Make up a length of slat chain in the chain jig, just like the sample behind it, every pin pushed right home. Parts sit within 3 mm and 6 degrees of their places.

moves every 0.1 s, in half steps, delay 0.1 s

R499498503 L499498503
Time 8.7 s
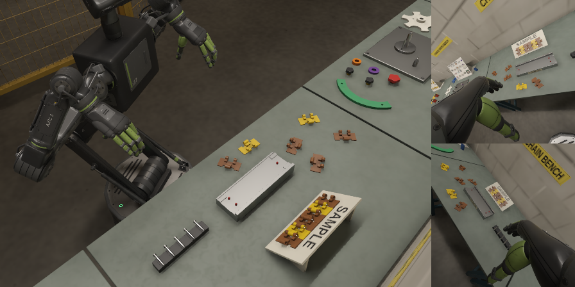C549 R429694421499600501593501463096t515488623i521606624m504606625r487607622l472604602e364704412 L478682500500600500407500537096t515512623i521394624m504394625r487393622l472396602e481642582

Lm500502500
Li498500500m500519499r500511501l500502501
Li496500500m500544485r500542494l502524507
Li495500500m501555462r502563467l506554496
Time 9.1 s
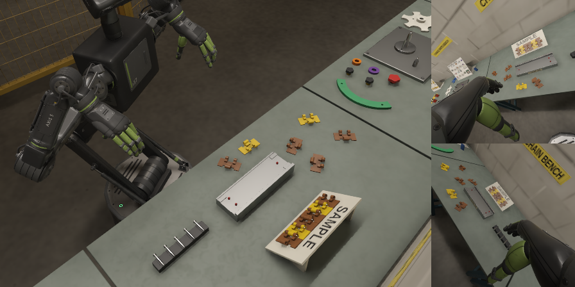C549 R429694421499600501593501463096t515488623i521606624m504606625r487607622l472604602e365705412 L478682500500600500407500537096t515512623i520394624m504407625r487401622l472398603e481642582

Lm502540457r503550448l507561468
Li498500500m502517469l505538455
Lm501504488l501511465
Lm500501494l500500486
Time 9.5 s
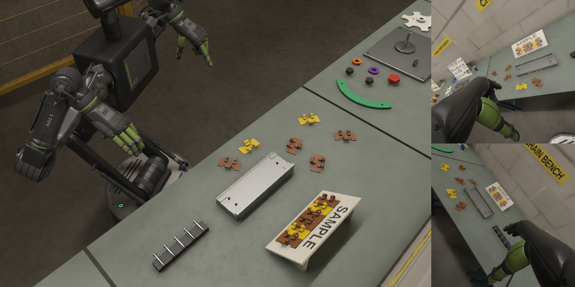C549 R429694421499600501593501463096t515488623i521606624m504606625r487607622l472604602e365705412 L478682500500600500407500537072t515512623i516395624m506456580r490460572l479463570e481642582

Lm500500495r500500495l501500495
Rm500498500 Ll501499497
Ri498500500m500481499r500489501l500498501 Lr500500498l501500498
Ri496500500m500456485r500458494l502476507 Lr500500499l500499499
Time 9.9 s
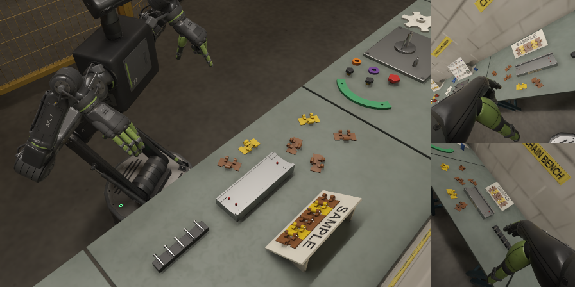C549 R429694421499600501593501463096t515488623i521606624m504605625r487606622l472604602e365705412 L478682500500600500407500537072t515512623i515394624m506456574r490460567l479462561e481642582

Ri495500500m502445462r502437467l506446496
Rm502460457r503450448l507439468
Ri498500500m502483469l505462455
Rl501489465
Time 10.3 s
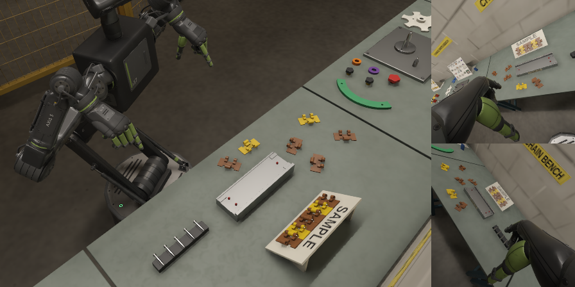C549 R429694421499600501593501463072t515488623i516604624m506545585r490540580l478541586e365705412 L478682500500600500407500537072t515512623i515394624m506456574r490460566l479461560e481642582

Rm500499494l500500486
Rm500500496r500501495l501500495
Rl501501497 B503500497
Rl500501497 B511499490
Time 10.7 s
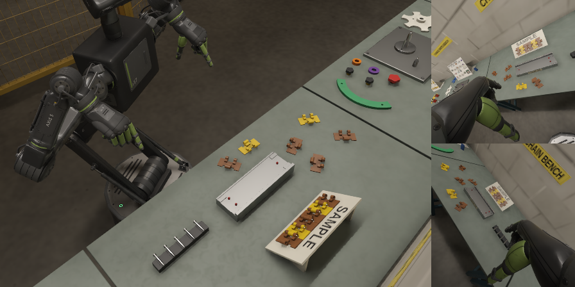C549 R429694421499600501593501463072t515488623i515605624m506544575r490540568l479538562e365705412 L478682500500600500407500537072t515512623i515394624m506456574r490460566l479461560e481642582

Rr500500499l500501499 B523497479
R510500497 B534495469
B543494461
B550493454
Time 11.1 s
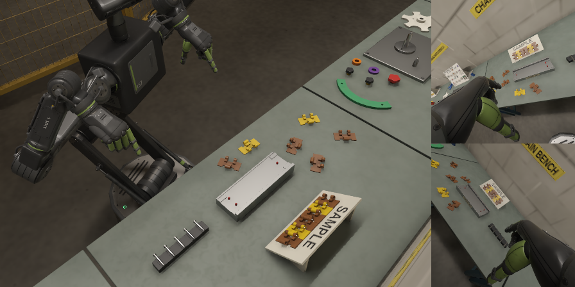C549 R429694414500600501590501456072t515488623i515605624m506544575r490540566l479539560e365705410 L484682489500600500410500544072t515512623i515394624m506456574r490460566l479461560e490642572

B555491449
B558490446
B559490446
B557491447
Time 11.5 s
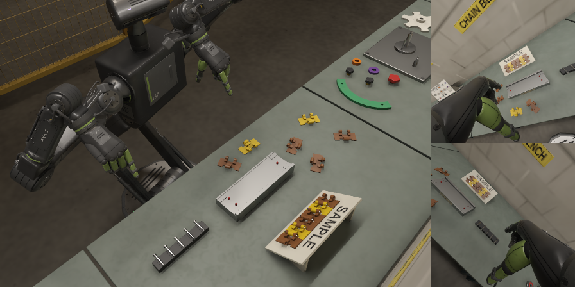C549 R430694397499600501582501443072t515488623i515606624m506544575r490540566l479539560e365705403 L496682463500600500418500557072t515512623i515394624m506456574r490460566l479461560e513642545

B553492451
B547493456
B539494464
B529496473
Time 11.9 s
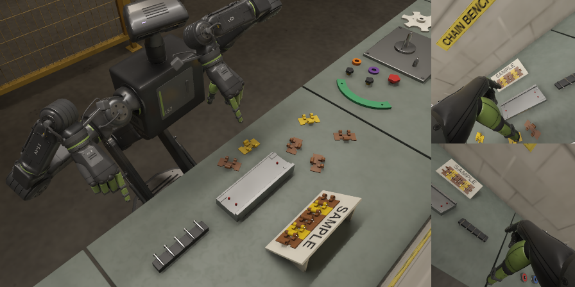C549 R429694381499600501573501432072t515488623i515606624m506544575r490540566l479539560e365705397 L503683437500600500427500568072t515512623i515394624m506456574r490460566l479461560e533642516

B519498483
B508499492
hold
hold
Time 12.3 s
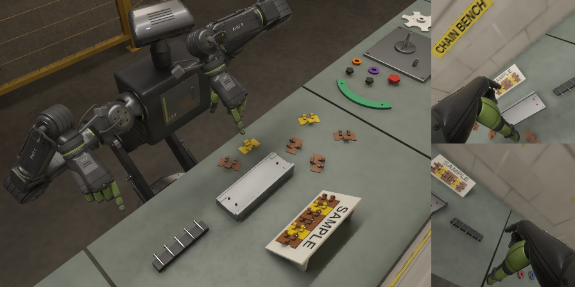C549 R427694377500600501570501428072t515488623i515606624m506544575r490540566l479539560e364705395 L504682429500600500430500571072t515512623i515394624m506456574r490460566l479461560e539642504

hold
hold
hold
hold
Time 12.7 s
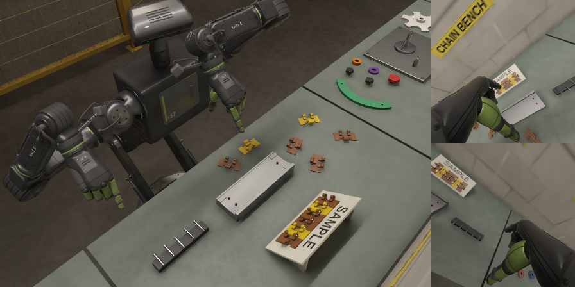C549 R427694378500600501570501429072t515488623i515606624m506544575r490540566l479539560e364704395 L503682430500600500430500571072t515512623i515394624m506456574r490460566l479461560e539642504

hold
hold
hold
R501490502e502494499 L501490502e499492498
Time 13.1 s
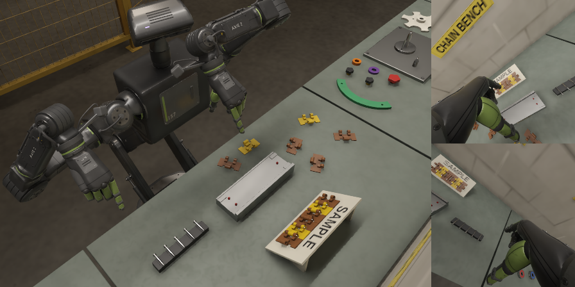C549 R427694378500600501570501429072t515488623i515606624m506544575r490540566l479539560e364704395 L503682430500600500430500571072t515512623i515394624m506456574r490460566l479461560e539642504

R501476502e502480499 L501476502e499478498
R501460502e500464500 L501462502e497462499
R502448504e496450502 L502450504e497456499
R502446504e495446504 L502448504e496456497
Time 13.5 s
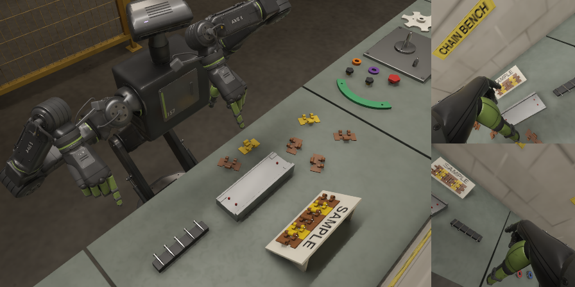C549 R427688377500600501570501429072t515488623i515606624m506544575r490540566l479539560e363699395 L503676430500600500430500571072t515512623i515394624m506456574r490460566l479461560e538638504

R501450502e496452502 L501452502e496456497
R501452502e500458500 L499454503e496456497
R501456502e503464496 L501458502e499458498
R502460504e505466496 L502460504e499458498
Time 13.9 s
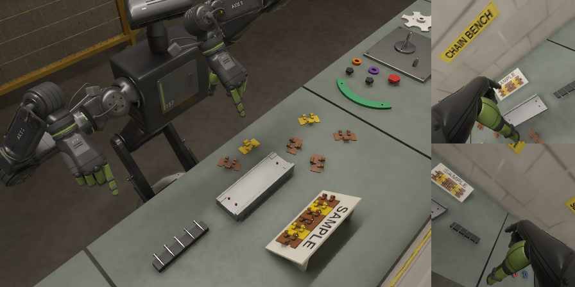C549 R427677377500600501570501429072t515488623i515606624m506544575r490540566l479539560e362688396 L503666430500600500430500571072t515512623i515394624m506456574r490460566l479461560e538628504

R504458503e504462498 L502458504e499458498
R502456504e502462499 L502456504e499458498
R499462503e508474494 L500464504e500460496
R499478503e513494489 L499480503e500470496
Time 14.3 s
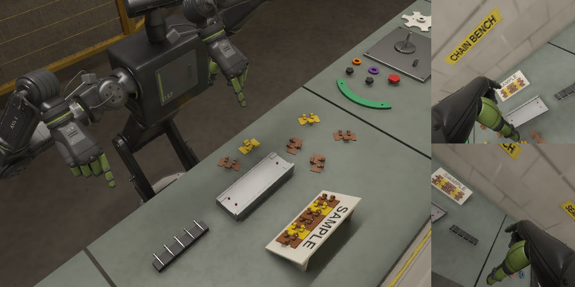C549 R427669378500600501570501429072t515488623i515606624m506544575r490540566l479539560e362679396 L504657430500600500430500571072t515512623i515394624m506456574r490460566l479461560e538619504

R501492502
hold
hold
hold
